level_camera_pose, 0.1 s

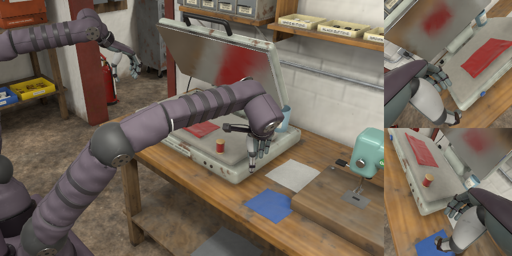R 179 596 862, 1 100 4, 17 -4 99, 52, tips 15 8 140, 21 76 140, 4 75 140, -12 76 136, -28 78 121. L -255 482 1268, 1 100 0, -84 1 -55, 56, tips 15 -6 139, 21 -77 140, 4 -77 140, -13 -78 136, -27 -81 121. Camera 1498, 0 49 87, 100 0 0
R545649465501600504517496599052t500500500i500500500m500500500r500500500l500500500 L436620567501600500416501445056t500500500i500500500m500500500r500500500l500500500

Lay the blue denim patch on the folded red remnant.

R555659458500600501507499600052 Lr500501500
